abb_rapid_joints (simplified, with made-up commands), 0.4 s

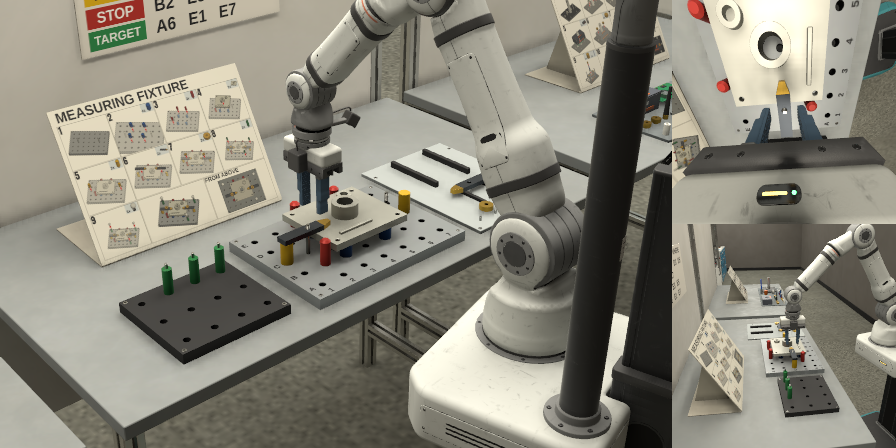R joints 12 26 111 0 44 -88, 538 -104 124, -1 0 -100, -97 25 1, 38. Torso joints 535. Camera -390 1185 949, 49 -72 -48, -83 -56 0
MoveAbsJ [12.3,25.8,110.6,0.0,44.0,-87.7], v10, fine, tool0;
g_MoveTo 37.8;
Set_torso [535.3];

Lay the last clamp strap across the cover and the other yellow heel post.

MoveAbsJ [24.6,25.8,109.0,0.1,45.6,-100.0], v300, fine, tool0;
